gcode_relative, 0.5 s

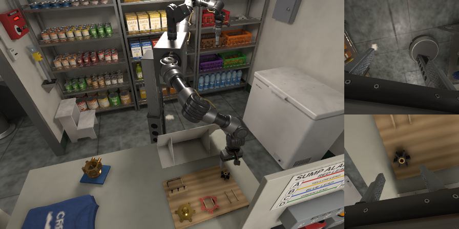R 454 -571 135, 0 0 -100, -92 -40 0, 74. L 370 518 481, 0 0 -100, 0 -100 0, 110. Base. Camera 274 -1237 1023, -15 76 -63, 99 17 -4

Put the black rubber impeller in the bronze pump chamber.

T1 G91 G1 X-1.9 Y1.3 Z-69.3
